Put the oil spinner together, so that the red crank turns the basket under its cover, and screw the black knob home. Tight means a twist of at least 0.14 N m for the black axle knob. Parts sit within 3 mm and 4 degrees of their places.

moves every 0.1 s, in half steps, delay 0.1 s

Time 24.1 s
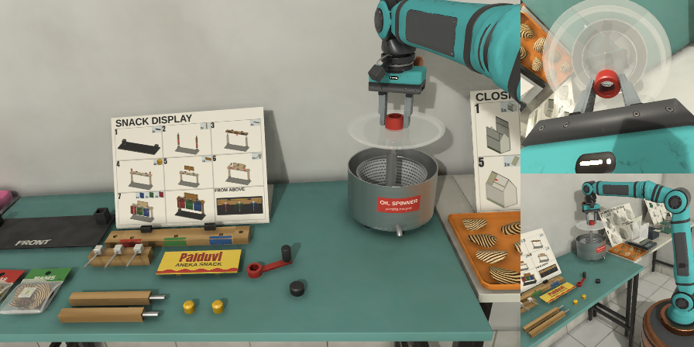C530 R568607473500600499415500552041

R499510498
R499500498
hold
hold
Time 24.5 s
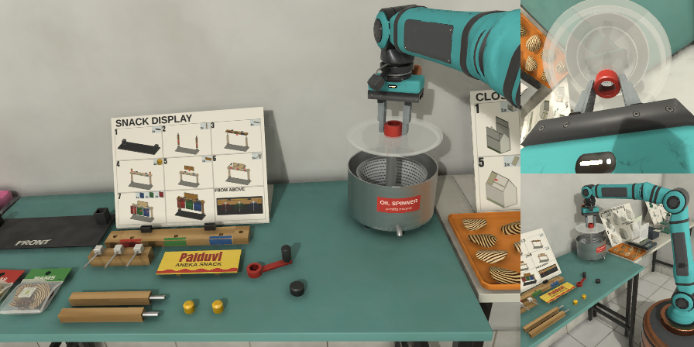C530 R568611475500600500415500552041

R498510497
R498526497
R498538497
R500542496
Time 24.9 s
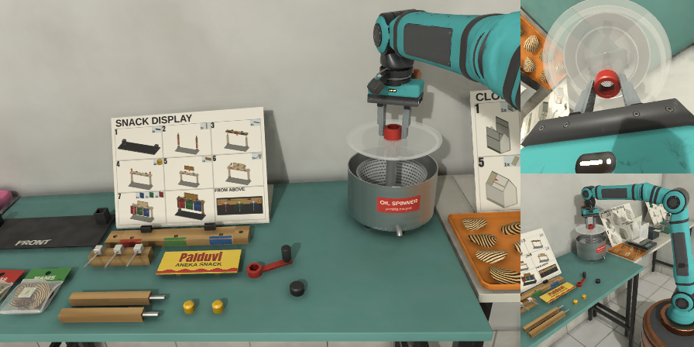C530 R568615475500600500415500552041

R500542496
R500544496
R499542498
R499540498
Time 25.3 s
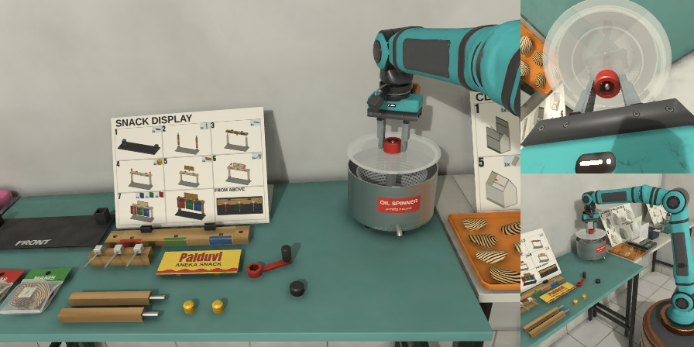C530 R568622474500600500415500552041

R499532498
R499524498
R499518498
R499514498
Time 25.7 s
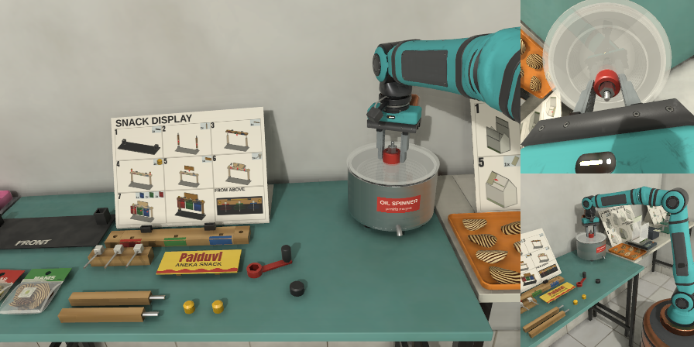C530 R568629474500600500415500552041

hold
hold
hold
R499496498
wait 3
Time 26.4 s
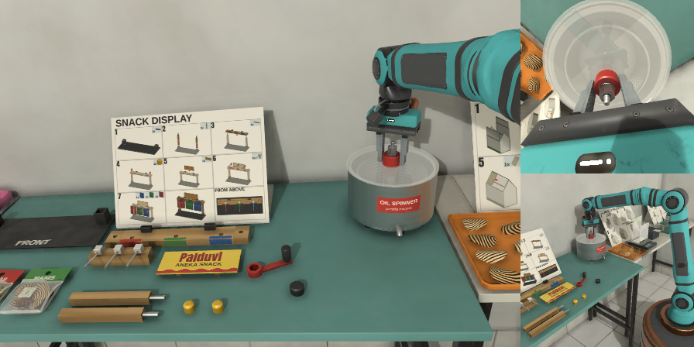C530 R568630474500600500415500552041

R501498497500500500527
hold
hold
hold
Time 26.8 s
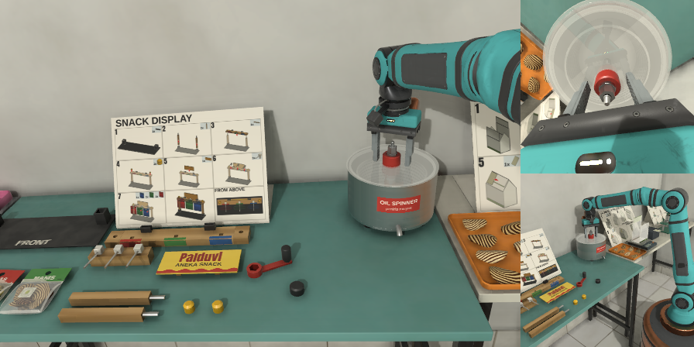C530 R568630474500600500415500552068

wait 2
R499478498
R499454498
R501418497
R497396495502498499500
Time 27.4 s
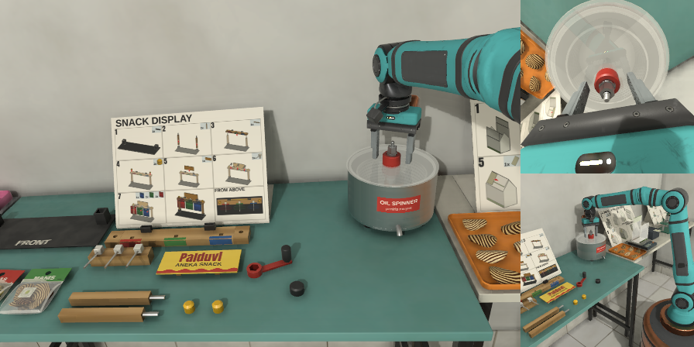C530 R568627474500600500415500552068

R482390485500490500500
R461400475500480500497
R431426457500468500500
R406452444500462500500
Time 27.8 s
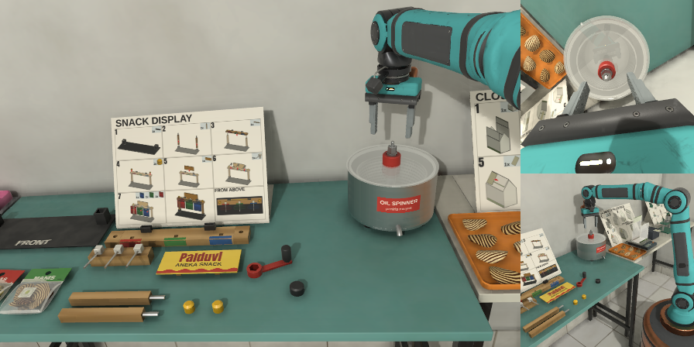C530 R564608472500600501411500545065

R391480434500458500500
R386498431500456500497
R387518431498456501500
R388528431499456502500
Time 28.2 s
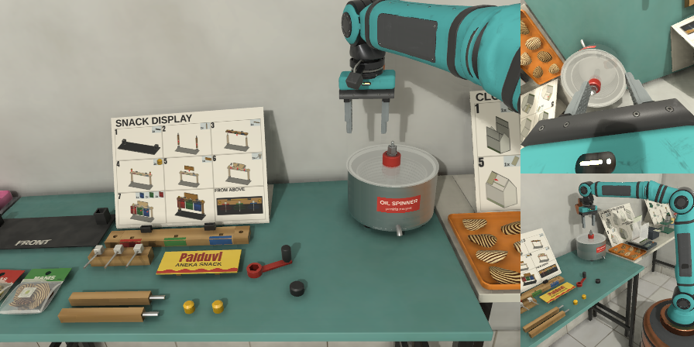C530 R545604461501600501402501520062

R391540434498456502500
R395548435500456502496
R398558438500456502500
R402566439500458502500
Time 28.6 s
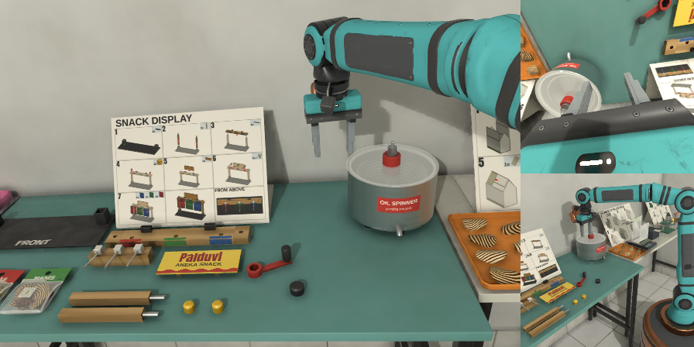C530 R525612449501600500400501493058

R407576442500458502500
R412584446500456502497
R421594452500456502500
R432604458500456500500
